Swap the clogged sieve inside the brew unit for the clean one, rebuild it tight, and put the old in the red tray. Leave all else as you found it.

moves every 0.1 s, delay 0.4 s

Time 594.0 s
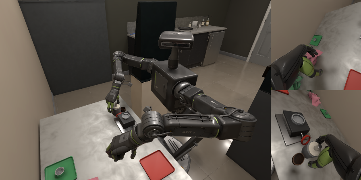C532 R460668452500600500457500410072t515503624i524591625m506590625r491539564l479539558e462608551 L484634337500600500599500487056t515489624i524418626m506418625r490460566l479461560e582594337

R516466480500499500500t500505500i500496500m500495500r500500501
R523478471500497500500e491479466
R527489465500496500500t500505500i500495500m500495500
R529497463500496500500i500499500m500499500
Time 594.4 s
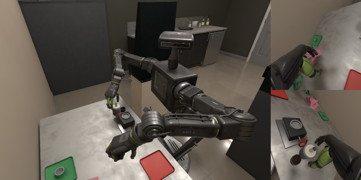C532 R460655451500600500457500410073t515503624i524591625m506590625r490540565l478539559e462601549 L484634337500600500599500487056t515489624i524418626m506418625r490460566l479461560e582594337

R529500463499496500500t500508500i500496500m500496500r500500498l501500499
R526501468t500503500i500499500m500498500r500501500l501500500
R521503476500498500500t500499500i500499500m500499500r500500501
R513506486t500497500m500501500r500500501l500500501
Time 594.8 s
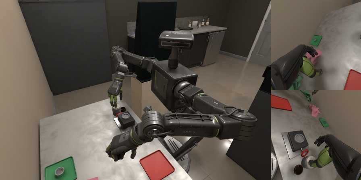C532 R469647440500600500460500408064t515507624i524586625m506586625r490540566l478539559e459595537 L484634336500600500599500487056t515489624i524418626m506418625r490460566l479461560e582594337

R505508495
R501506500m500501500
R501502501499500500500
hold
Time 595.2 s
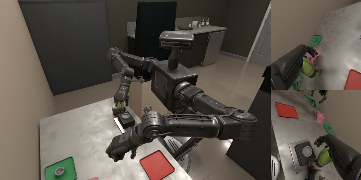C532 R480648425500600501464501407057t515511624i524584625m506583625r490540566l479539559e457593519 L484634336500600500599500487056t515489624i524418626m506418625r490460566l479461560e582594337

hold
hold
hold
hold
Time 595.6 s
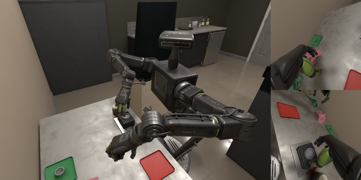C532 R482651424500600500465500406059t515510624i524584625m506584625r490540566l479539560e456595516 L484634337500600500599500487056t515489624i524418626m506418625r490460566l479461560e582594337

R498507502t500502500i500499500m500499500
R497515502t500507500i500497500m500497500r500500498l500500498
R498516502t500505500i500490500m500495500r500500499l500499500
R500512502t500504500i500495500m500495500r500500501e499504498
R501508501t500504500i500495500m500495500r500500501l500500501
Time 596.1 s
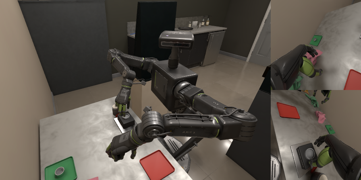C532 R481651424500600500465500406059t515510624i524584625m506584625r490540566l479539560e456595517 L484634337500600500599500487056t515489624i524418626m506418625r490460566l479461560e582594337

R501505501i500497500m500495500
R500503501t500499500i500499500m500499500
R500501502t500504500i500497500m500498500r500500499l501500499
Rt500507499i500496499m500498499r500500497l501500497
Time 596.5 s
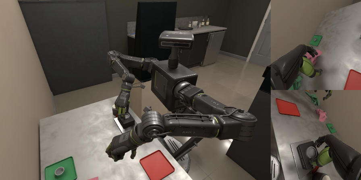C532 R480657424501600500465500406048t515515624i524577626m506580625r490540566l479539559e455598516 L484634337500600500599500487056t515489624i524418626m506418625r490460566l479461560e582594337

Rm500497499
Rt500507499i499495499m500497499r500500497l500500497
Rr500500497l500500498
Rt501505500i499496500r500500498
